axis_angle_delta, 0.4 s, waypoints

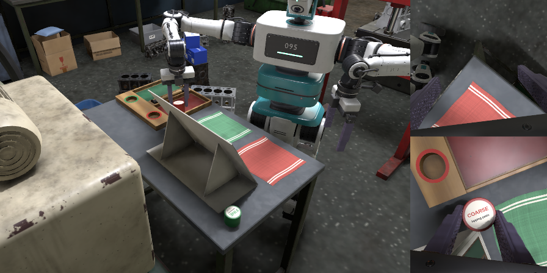R 378 -380 114, -10 -7 -99, -63 77 1, 51. L 361 242 148, 0 0 -100, 89 45 0, 128. Base. Camera 1366 244 816, -71 -36 -60, -45 89 0

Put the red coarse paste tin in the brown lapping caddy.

right position: 0.6 -8.9 -1.8; rotation: -0.97 -0.25 0.04 0.4; gripper: 3.8
left position: 0.0 0.0 0.0; rotation: -0.08 -0.49 -0.87 0.1
base: 0.0 0.0 0.0
